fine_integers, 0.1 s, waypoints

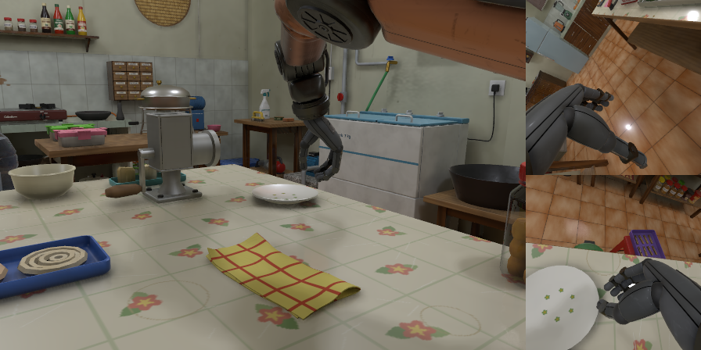R -91 -758 76, 12 -45 -89, -76 53 -37, 16, tips 13 26 103, 18 54 105, 3 56 105, -11 57 102. L 614 -6 152, 0 0 -100, -100 0 0, 81, tips 13 10 103, 18 -89 104, 3 -89 105, -11 -90 102. Camera 436 -160 232, -56 -80 -21, -82 57 1
-9089,-75817,7559,13025,-26668,7156,1607,1287,2638,10318,1778,5398,10488,319,5611,10471,-1063,5739,10221,61393,-576,15227,22212,-22210,-14,8060,1260,1028,10332,1776,-8899,10427,338,-8948,10526,-1057,-9014,10208

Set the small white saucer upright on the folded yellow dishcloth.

-11459,-75462,7103,8130,-30009,8990,2110,1289,2177,10446,1778,5660,10497,317,5609,10457,-1066,5764,10225,61367,-577,15209,22212,-22216,-6,8060,1260,1028,10332,1776,-8899,10427,338,-8948,10526,-1057,-9014,10208
